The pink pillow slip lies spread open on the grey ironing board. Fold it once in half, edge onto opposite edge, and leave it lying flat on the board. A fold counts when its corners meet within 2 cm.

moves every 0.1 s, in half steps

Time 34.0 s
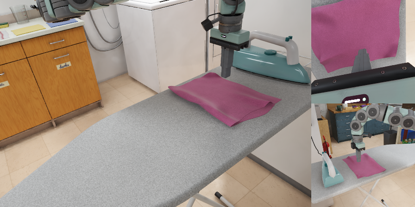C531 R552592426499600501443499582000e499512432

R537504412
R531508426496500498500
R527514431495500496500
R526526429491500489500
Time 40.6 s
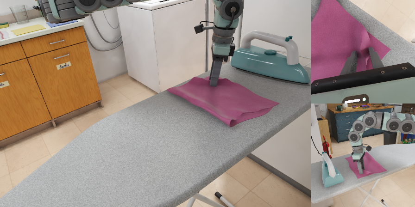C531 R544604441485599502517500599034e501518441

R501502502500500500522
hold
hold
R498502501
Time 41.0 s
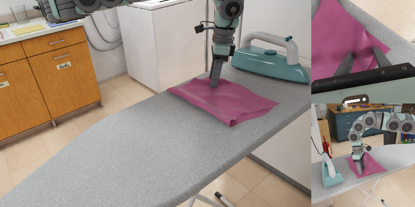C531 R544604441485599502517500599056e501518441

R499502503
R500502504
R501502509
R500502512
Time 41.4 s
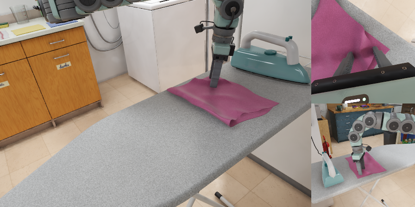C531 R544604442485599502517500599056e501518441

R501502513
R503502512
R502502511504500500500
R501498506514500496500
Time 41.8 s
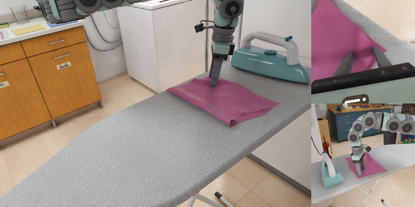C531 R544604444485599504517498599056e502519442

R501494502520500495500
R503496505517500497500
R502500511
R504500514
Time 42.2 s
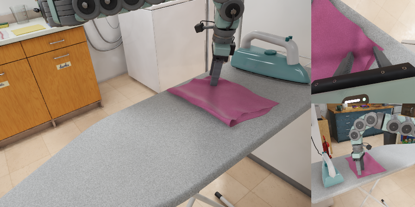C531 R545603445487598513517489598056e500522437

R504502514
hold
hold
hold
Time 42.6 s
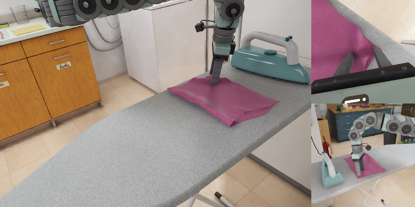C531 R545603447487598513517489598056e501522438

hold
hold
R503500505
R508500509
R510502513
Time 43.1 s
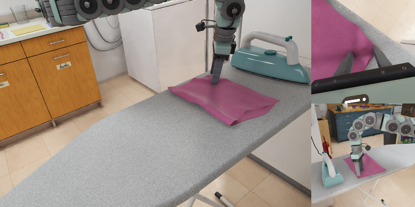C531 R546603448487598513517489598056e502522439

R509502511
hold
R501498502500500500500
R500480500497500499500
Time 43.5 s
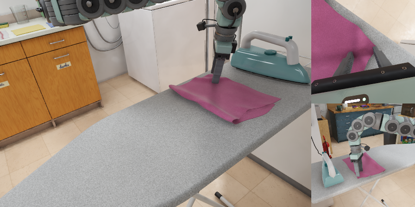C531 R547602449487598513517489598056e503521440

R503458494494500501500
R511448471489500502500
R518450455488500503500
R512468465489500502500
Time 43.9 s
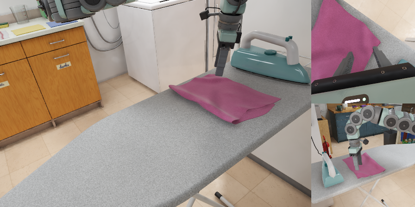C531 R549592443486599506517497599056e505514441

R506486487
hold
hold
hold
hold
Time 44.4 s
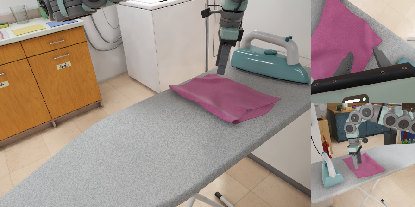C531 R549592442486599504516498599056e506512441

R504498484498494492460
R510496469495488484460
R511496459495484480460
R515496459496482481500
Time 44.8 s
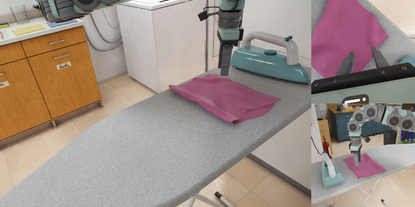C531 R551591436496600501508500600044e501513438

R520496442499478487460
R527498427500472493460
R530502416499468498500
R531506417499466498500
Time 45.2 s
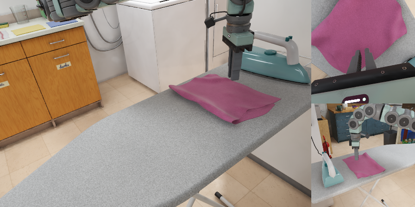C531 R557591421500600500487500599008e502512432

R529512418498466497500
R527522422494468494500
R524530430490472490500
R522534439487476485500
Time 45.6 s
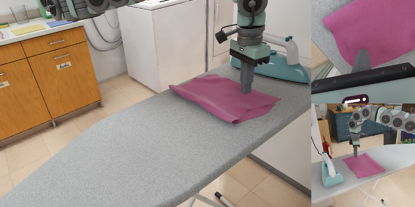C531 R562596405505600498466504594000e507515427

R516536456489484485500
R509536479495490491500
R508530493497496495500
R502522496
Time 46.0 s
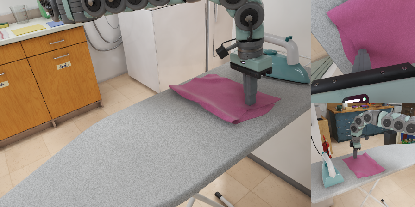C531 R563603401510599495460509591000e505520424

R501512497
R499504498
R487502498502506503500
R475502496505512509500
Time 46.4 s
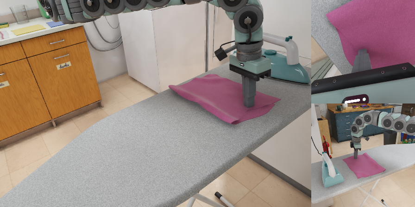C531 R562604401509599495463508593000e505521424

R466502494506514510500
R466502494506514510500
R479502496504510507500
R494502501
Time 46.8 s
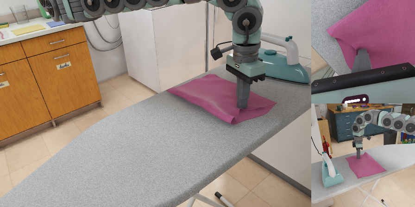C531 R557604400503600498471503596000e504520422

hold
hold
hold
R500496500500500500540
R500468500500500500540
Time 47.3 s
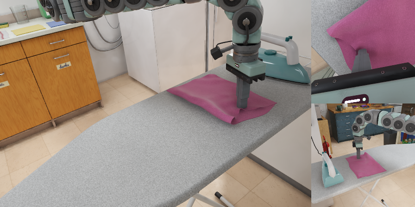C531 R557603400503600498470503596000e505520422

R497434499501500502540
R488406500502500503540
R477396504503500505540
R463392500503500505540
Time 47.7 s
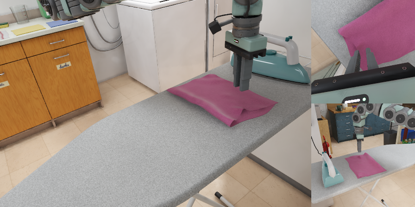C531 R554584400501600499471502596023e503510422

R451396507504500502540
R437408507504500502540e440456477
R436418509502500503540e439450482
R446432506502500503540e451444487
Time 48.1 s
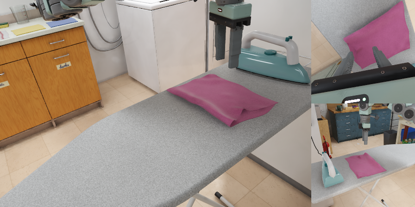C531 R542565401501600499471502596059e491501418

R457450506502500503540e463452492
R474476503504500502540e480466493
R490492503503500501538e494484497
Re499494498
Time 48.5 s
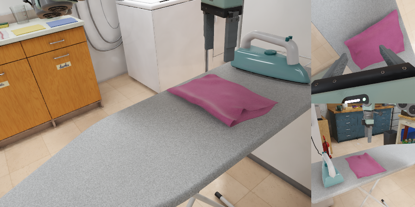C531 R538561402501600500471500596095e486494417

hold
hold
hold
hold
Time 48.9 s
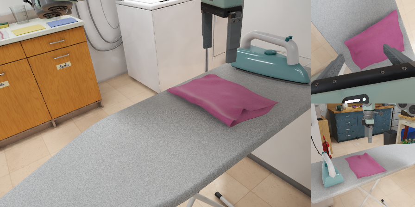C531 R538561402500600500471500596110e486494417

hold
hold
hold
hold
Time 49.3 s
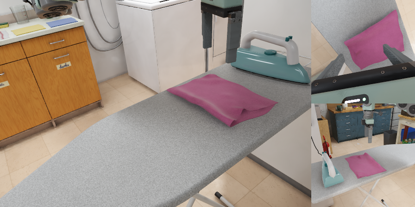C531 R538561402500600500471500596110e486494417

hold
hold
hold
hold
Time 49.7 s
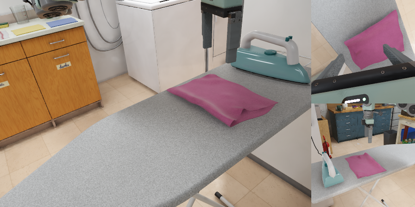C531 R538561402500600500471500596110e486494417

done
